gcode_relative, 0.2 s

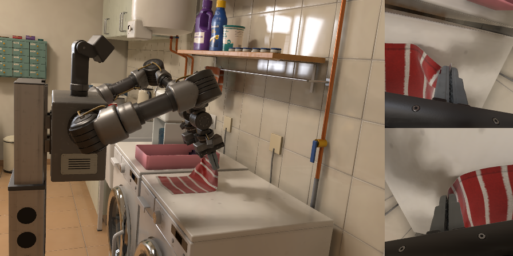R 583 -89 954, 40 0 -92, -92 -1 -40, 3. L 592 88 956, 39 0 -92, 92 0 39, 2. Base. Camera -46 -1429 1375, 35 92 -18, 94 -34 8

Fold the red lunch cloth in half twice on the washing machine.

T1 G91 G1 X-12.3 Y-0.2 Z5.4 A0.1 B1.4 C0.0 S0.0
T2 G91 G1 X-15.5 Y0.4 Z6.1 A0.1 B1.3 C0.0 S5.1
